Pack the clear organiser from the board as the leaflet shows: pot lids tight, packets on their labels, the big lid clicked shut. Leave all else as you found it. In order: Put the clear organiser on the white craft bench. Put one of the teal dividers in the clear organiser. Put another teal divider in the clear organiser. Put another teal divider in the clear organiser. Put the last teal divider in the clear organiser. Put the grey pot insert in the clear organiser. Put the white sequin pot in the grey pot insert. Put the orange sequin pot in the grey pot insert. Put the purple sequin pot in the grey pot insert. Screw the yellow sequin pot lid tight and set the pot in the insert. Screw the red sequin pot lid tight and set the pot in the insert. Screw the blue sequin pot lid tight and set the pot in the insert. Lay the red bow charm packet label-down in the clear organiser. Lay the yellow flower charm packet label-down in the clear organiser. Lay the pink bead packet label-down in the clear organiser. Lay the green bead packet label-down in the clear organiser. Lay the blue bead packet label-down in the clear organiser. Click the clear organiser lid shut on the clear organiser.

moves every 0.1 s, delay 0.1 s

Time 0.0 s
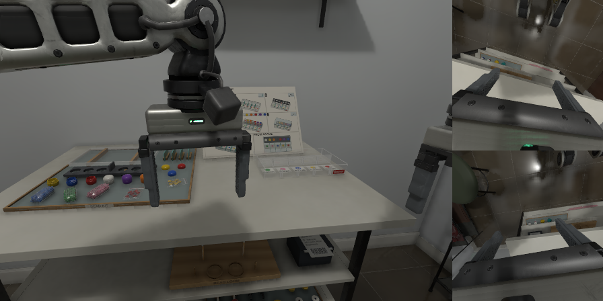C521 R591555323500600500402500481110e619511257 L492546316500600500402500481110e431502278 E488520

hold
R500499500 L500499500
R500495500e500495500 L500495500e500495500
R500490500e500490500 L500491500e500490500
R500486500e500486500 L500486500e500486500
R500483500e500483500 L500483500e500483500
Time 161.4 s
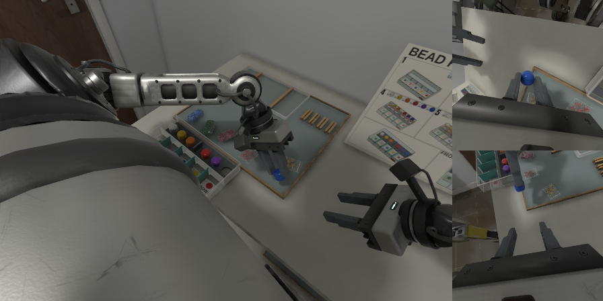C553 R557608290455576547572500570048e609538206 L530614316539584462428553545027e438565332 E550553

R526494456495499495500e506483461 L465507516502467525500
R526494456495500495500e503484461 L465506516504466523500
R526494457494500495500e501487459 L466506516506466521500
R525495459494500495500e498489461 L467507516507466519500e497495500
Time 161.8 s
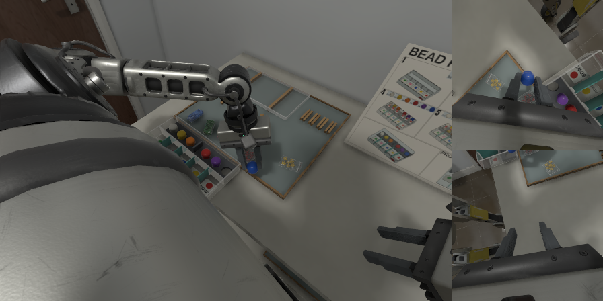C553 R569605271461582541572499570048e612531188 L515616323520596481402521503027e433558333 E550553

R520496468496500496500e497491469 L468510515508467516500e492494498
R514497477497499498500 L471512513509470513500e494495498
R508498488498499499500 L480516509506480509500
L490519505503490505500
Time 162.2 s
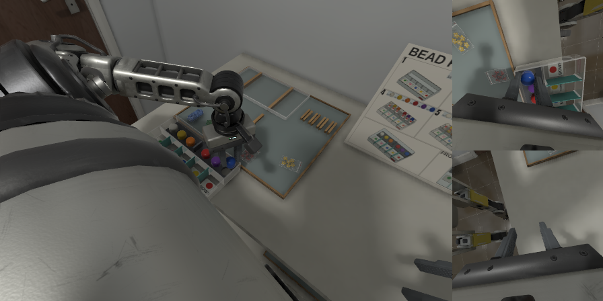C553 R576603258465586536571500570048e611527174 L502621329503600498408502460027e430554333 E550553

L497513502501496502500
L500505500
hold
hold
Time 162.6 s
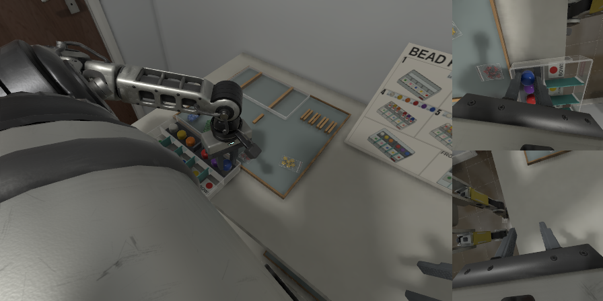C553 R576603258465586536571500570048e611527173 L501625330500600500411500455027e430557332 E550553

L500505499
L500511499
L500513499
L501511500
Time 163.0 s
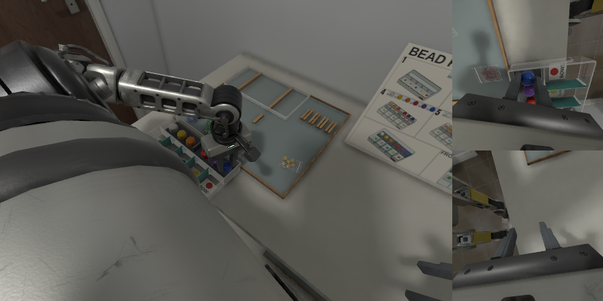C553 R576603258465586536571500570048e611527173 L501628329500600500411500455027e430558332 E550553

L501508500
L500506500
hold
hold
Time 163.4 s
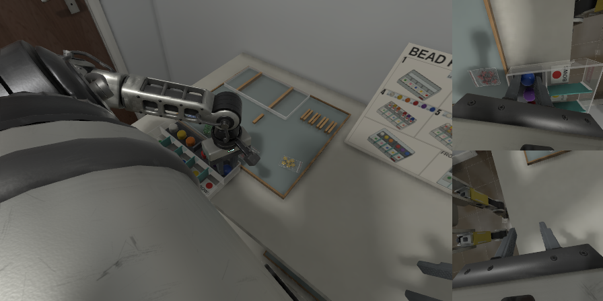C553 R576603258465586536571500570048e611527173 L501632329500600500411500455027e431560331 E550553

hold
L500500500500500500512
hold
hold
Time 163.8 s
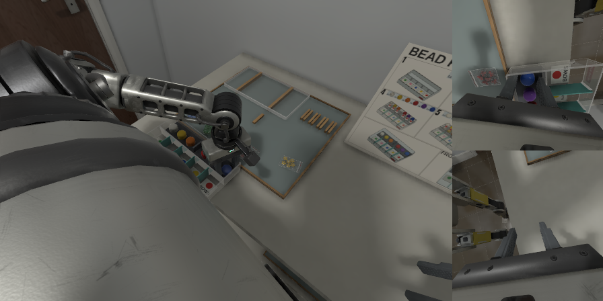C553 R576603258465586536571500570048e611527173 L501632329500600500411500455039e431560331 E550553

hold
L500495500
L500486500
L501480501500503500500
L504478504500508500500
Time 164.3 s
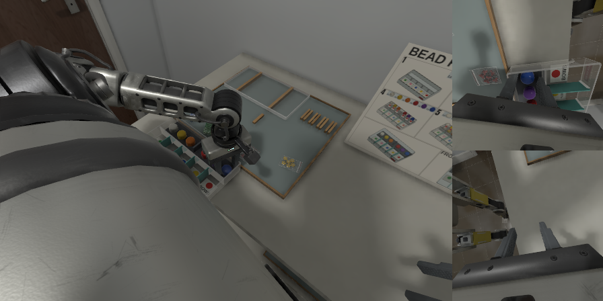C553 R576603258465586536571500570048e611527173 L501630329500600500411500455039e430558331 E550553

L509481509500516500500
L514488515500526500500
L518495518500533500500
L520498518500535500500
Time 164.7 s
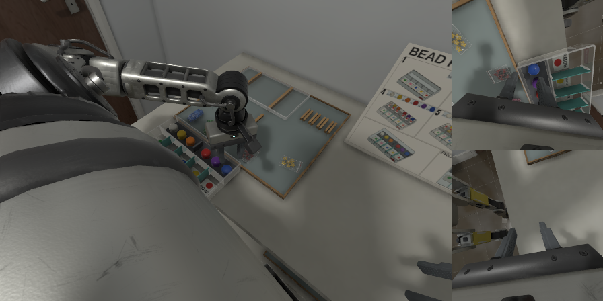C553 R576603258465586536571500570048e611527173 L505621333500600500403500477039e433557334 E550553

L520499519501536500500
L519500519501536500500
L519501519501535500500
L518502518500534500500
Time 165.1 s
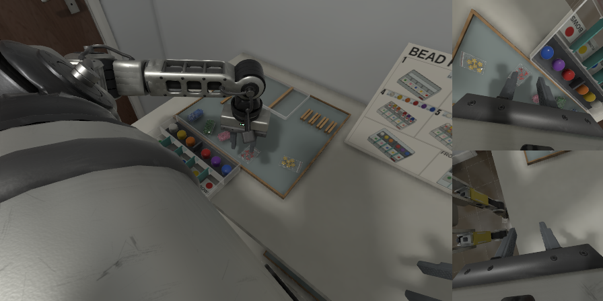C553 R576603258465587536571500570048e611527173 L513621341500600500405500530039e441561336 E550553

L515505515500529500500
L511507511501521500500
L507506507501513499500
L503503503500506499500
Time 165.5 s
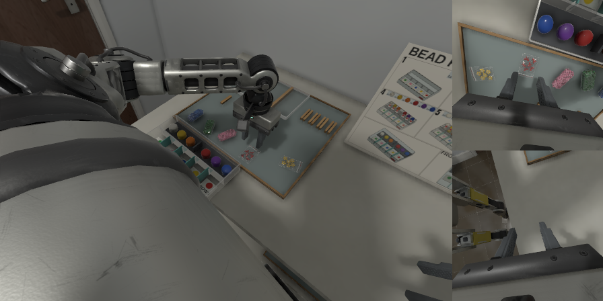C553 R576603258465587536571500570048e611527173 L520623348500600500425500566039e449563337 E550553

hold
hold
hold
L500500500e501494503
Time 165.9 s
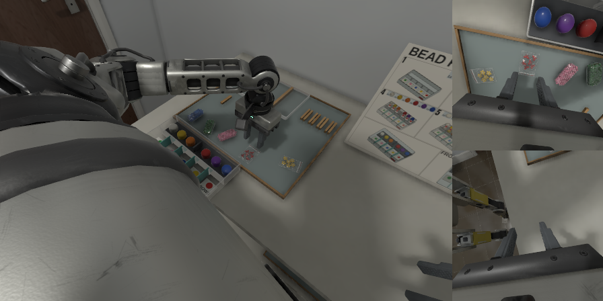C553 R576603258465586536571500570048e611527173 L520623348501600500429500570039e449563337 E550553

Le501484508
Le502480510
Le502481509
Le503481508
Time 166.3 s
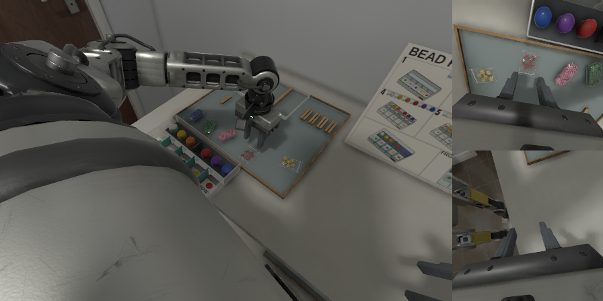C553 R576603258465586536571500570048e611527173 L520623348500600500429500570039e449558340 E550553

R500500500 Le503482507
L500500500e504484506
Le504483506
Le506482506
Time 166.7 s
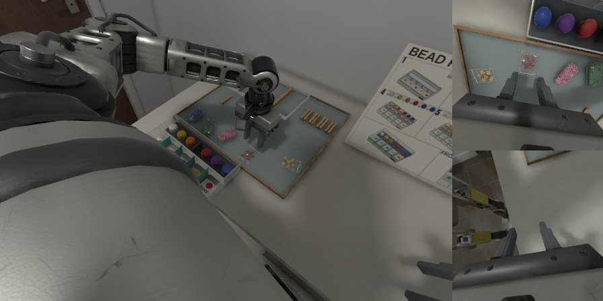C553 R576603258465586536571500570048e611527173 L520624348501600500429500570039e451550343 E550553

Le505484505
Le505486504
Le506485504
Le507484504
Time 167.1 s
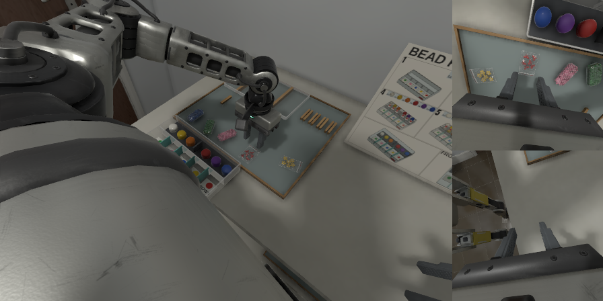C553 R576603258465586536571500570048e611527173 L520624348501600500429500570039e453543345 E550553

Le509483504
Le507484503
Le506488502
hold
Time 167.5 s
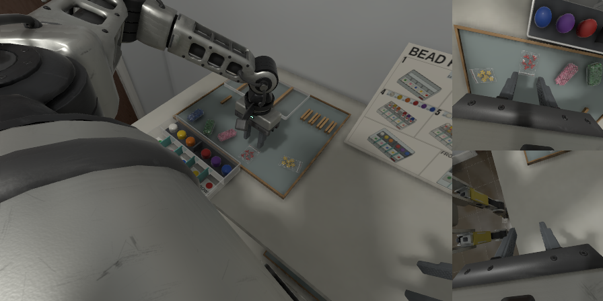C553 R576603258465586536571500570048e611527173 L521623348501600500429500570039e456536347 E550553

hold
hold
L496507495500499501486
L493515490500498501500
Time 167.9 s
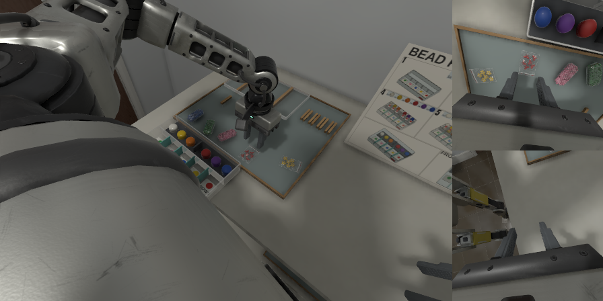C553 R576603258465586536571500570048e611527173 L520624348501600500429500570037e456535347 E550553

L494521492
L498522497
L500519500
L500514500
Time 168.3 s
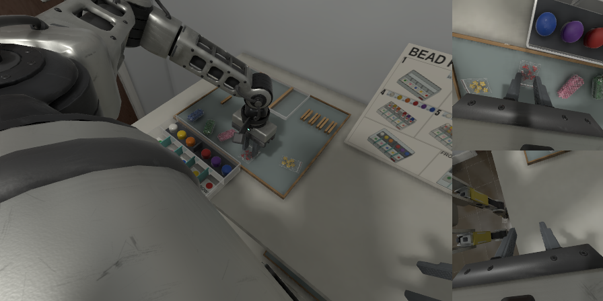C553 R576603258465586536571500570048e611527173 L519633345500600500428500569025e458538347 E550553

L499507500
L500502500
hold
hold
L499503500500500500496
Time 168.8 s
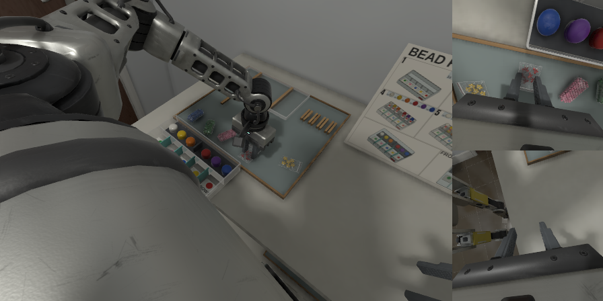C553 R577603258465586536571500570048e611527173 L519635346500600500428500569025e459539347 E550553

hold
hold
L499503500500500500496
hold
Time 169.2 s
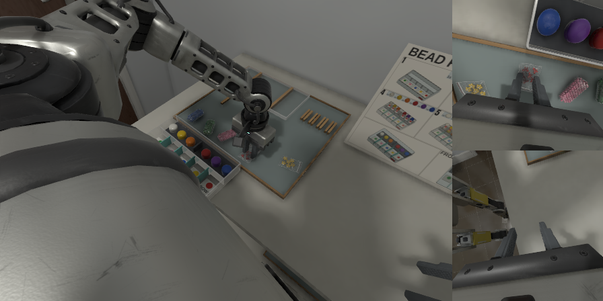C553 R576603258465586536571500570048e611527173 L519635346500600500428500569018e459539347 E550553

L499503500500500500496
hold
L499503500500500500496
hold
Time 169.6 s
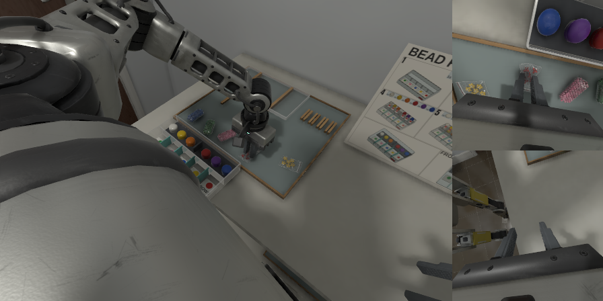C553 R576603258465586536571500570048e611527173 L519635346500600501428500569010e459539347 E550553

L499503500500500500497
hold
L499503500500500500497
hold
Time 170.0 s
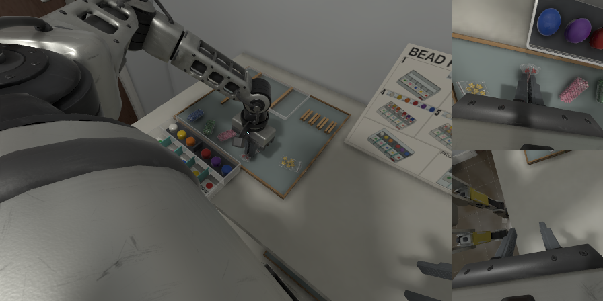C553 R576603258465586536571500570048e611527173 L519635346501600501427500569001e459539347 E550553

hold
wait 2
L499503500499500501506
hold
L499498500
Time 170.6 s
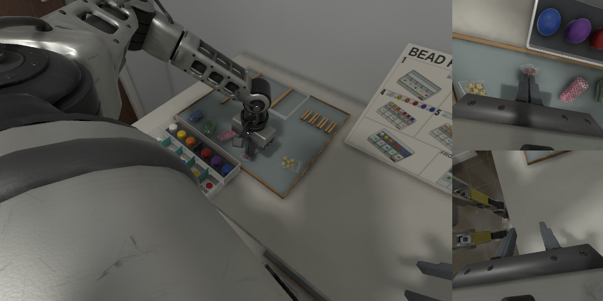C553 R576603258465586536571500570048e611527173 L519635346500600500427500569002e459539347 E550553

L499490500e498491501
L499480499e492489500
L496473496e486489499
L488474489500500500500e481488498
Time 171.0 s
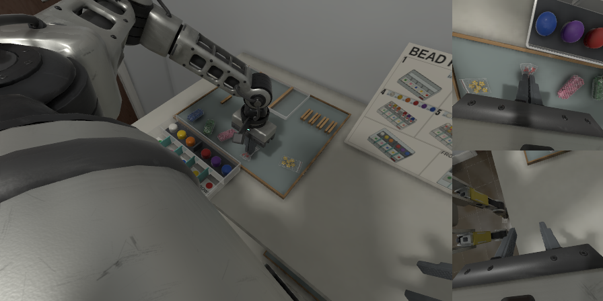C553 R576603258465586536571500570048e611527173 L518630345500600500427500569001e457537347 E550553

L479478480e474492495
L472483474e467495492
L467490470e467497490
L466496468
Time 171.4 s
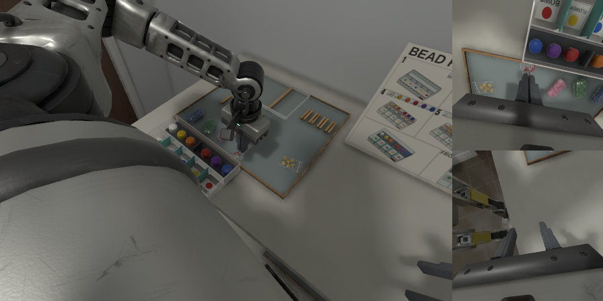C553 R577603258465586536571500570048e611527173 L510621338500600500427500569001e446533345 E550553

L466500468
L466501469
L468503470
L473505474
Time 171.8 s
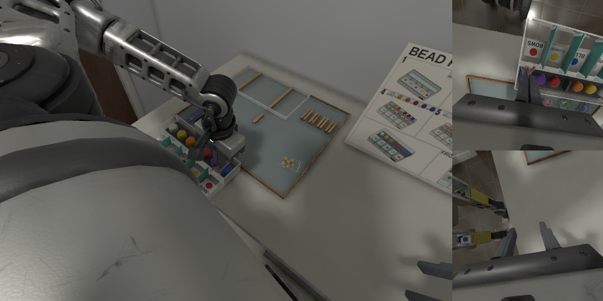C553 R576603258465586536571500570048e611527173 L495619324500600500427500569001e432533339 E550553

L481507481500499500500
L489506490
L495504496
hold
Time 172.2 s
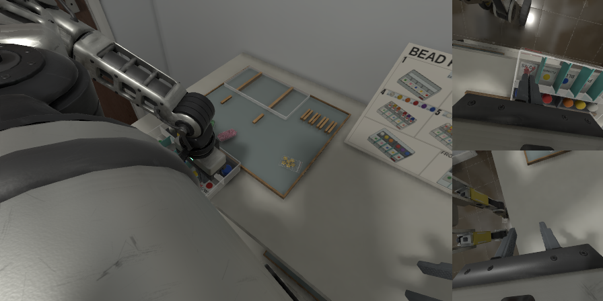C553 R577603258465586536571500570048e611527173 L487621316500600501427500568001e425533335 E550553

hold
hold
hold
hold
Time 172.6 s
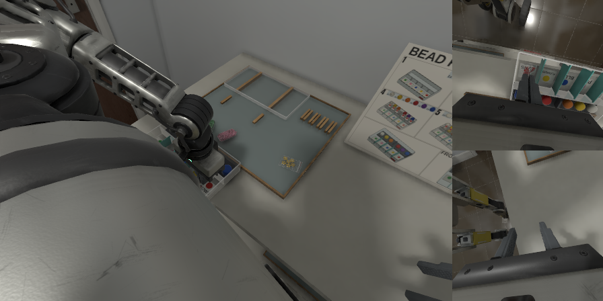C553 R576603258465586536571500570048e611527173 L486622316500600501427500568001e425533335 E550553

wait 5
L500509502
L500518503
L499522502
L500522501
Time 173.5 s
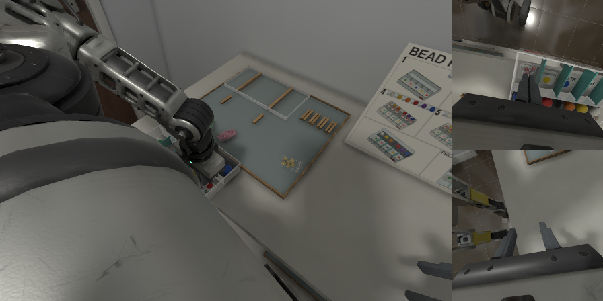C553 R576603258465586536571500570048e611527173 L486626317500600500427500568001e427534336 E550553

L500518500
L500513500
hold
hold
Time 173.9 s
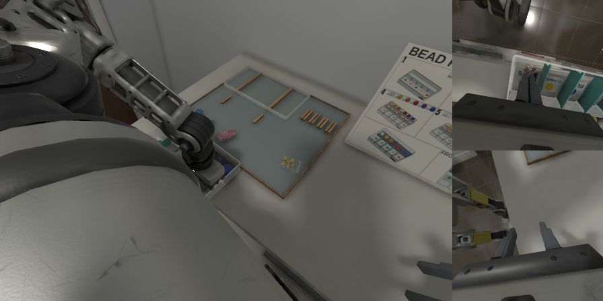C553 R576603258465586536571500570048e611527173 L486634317500600501427500568001e432536339 E550553

L500500500
hold
hold
hold
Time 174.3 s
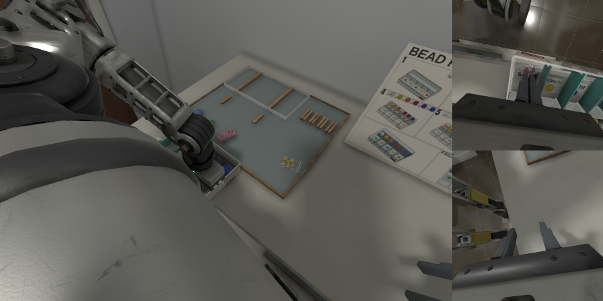C553 R576603258465586536571500570048e611527173 L486634317500600501427500568001e432537339 E550553

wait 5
L500500500499500500516
hold
hold
hold
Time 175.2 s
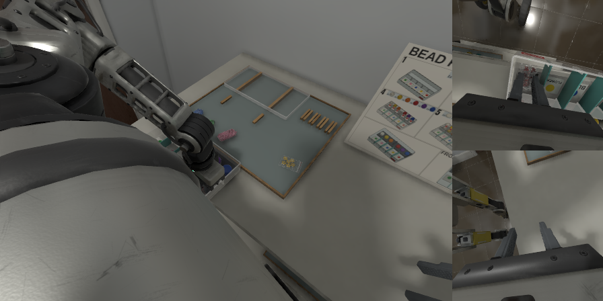C553 R576603258465586536571500570048e611527173 L486634317500600500427500568017e432536339 E550553

L500499500
L500492500
L500482500
L501475500500499500500
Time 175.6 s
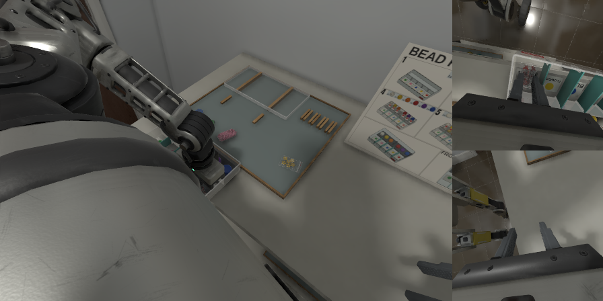C553 R576603258465586536571500570048e611527173 L486632317500600500427501568017e431536338 E550553

L504473502500496500500
L516479507500486500500
L530487511500473501500
L539494514500465501500
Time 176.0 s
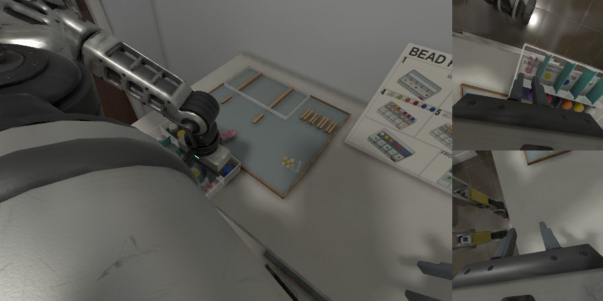C553 R577603258465586536571500570048e611527173 L491622319500600500417500556017e428534337 E550553

L541497516500462500500
L542498516500461500500
L543499516500461500500
L544500516500461500500e540504510
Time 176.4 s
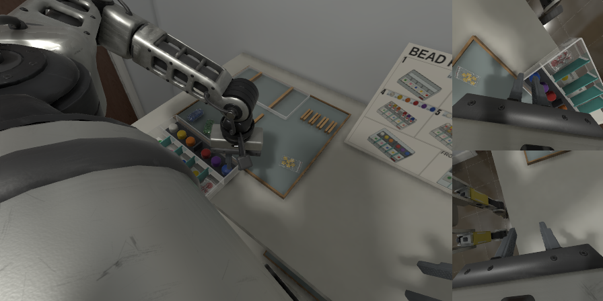C553 R577603258465587536571500570048e611527173 L509620325500600500400500503017e444536344 E550553

L543501517500460500500e540504507
L543500517500460499500e536503505
L541501516500462499500
L540501516500463500500
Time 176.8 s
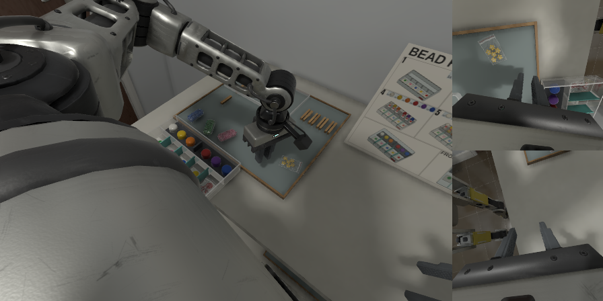C553 R576603258465587536571500570048e611527173 L527621332500600500416500446017e461538347 E550553

L538503515500465500500
L532506512501471500500
L523508508501479500500
L512505505501489499500
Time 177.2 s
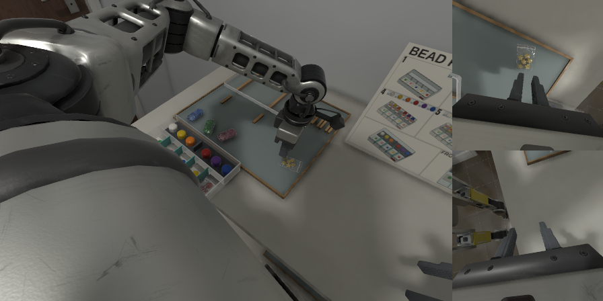C553 R576603258465587536571500570048e611527173 L542622338499600500449499414017e475541346 E550553

L504502502500496499500
hold
hold
L506504497500500500507
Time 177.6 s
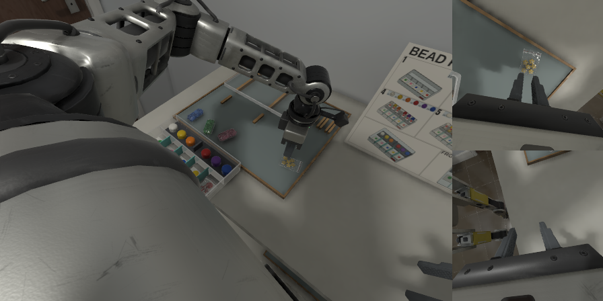C553 R577603258465586536571500570048e611527173 L545623339500600500456500410017e478542346 E550553

L512508494500499500500
L511513494
L506517497
L501518499
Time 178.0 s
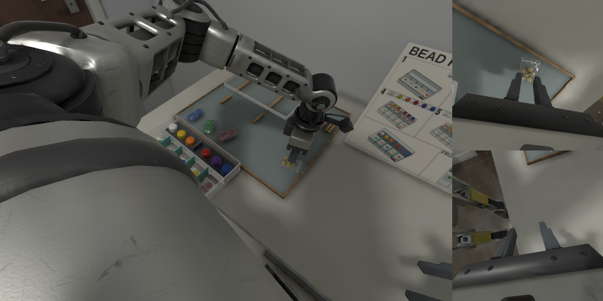C553 R576603258465586536571500570048e611527173 L548627337500600500456499410024e482544345 E550553

L500517500
L500513500
L500510500
L500505500
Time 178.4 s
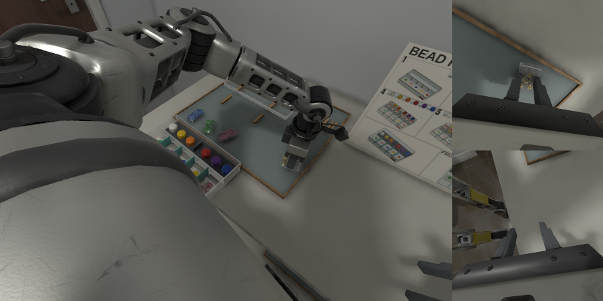C553 R576603258465586536571500570048e611527173 L548634337500600499456499410024e484548343 E550553

hold
hold
L499503500500500500496
hold
L499503500500499500496
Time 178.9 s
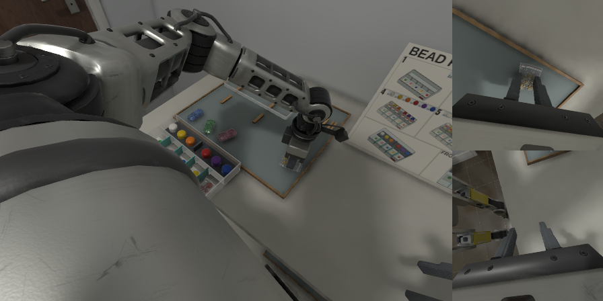C553 R577603258465586536571500570048e611527173 L549634337500600500456500410023e484548343 E550553

L499503500500499500496
L499503500500500500496
L499503500500500501496
L499503500500500501496
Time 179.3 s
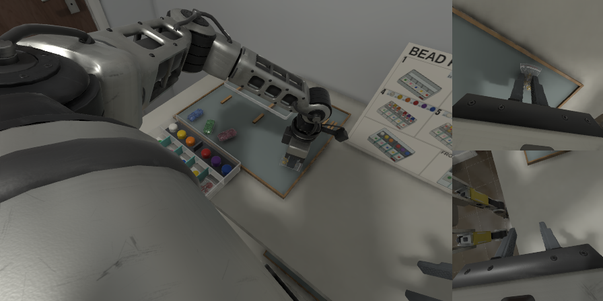C553 R577603258465586536571500570048e611527173 L549634337501600500457500410015e484548343 E550553

L499503500500500500497
L499503500500500500497
hold
L498503500500500500497
